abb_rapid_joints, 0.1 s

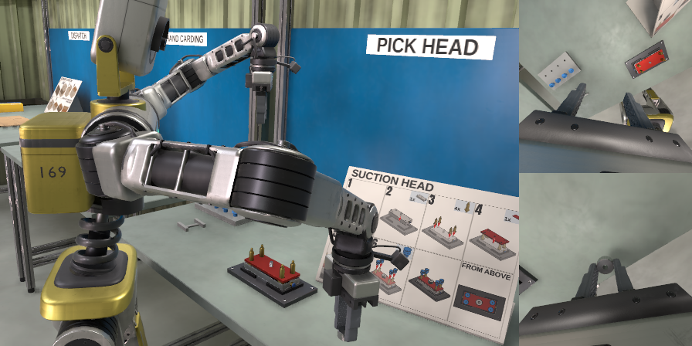R joints 100 51 -122 102 -89 65 -138, 437 -258 79, 0 0 -100, 12 -99 0, 28. L joints 118 60 -86 105 -68 113 -145, 380 279 372, 0 0 -100, -26 -96 0, 68. Torso joints 479. Base. Camera 133 -929 563, 19 94 -27, 98 -19 3
T_ROB_R: MoveAbsJ [100.0,50.9,-121.8,102.2,-88.8,65.2,-137.6], vmax, fine, tool0;
T_ROB_R: g_MoveTo 28.4;
T_ROB_L: MoveAbsJ [117.9,59.7,-86.2,104.9,-68.0,112.6,-145.1], vmax, fine, tool0;
T_ROB_L: g_MoveTo 67.7;
Set_torso [479.1];
Set_base [0.0,0.0,0.0];

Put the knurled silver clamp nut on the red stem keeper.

T_ROB_R: MoveAbsJ [103.4,47.9,-119.8,105.7,-86.5,68.6,-131.5], vmax, fine, tool0;
T_ROB_R: g_MoveTo 18.4;
T_ROB_L: MoveAbsJ [117.8,59.8,-86.2,104.9,-68.1,112.6,-145.2], vmax, fine, tool0;
Set_base [-0.2,0.0,0.0];
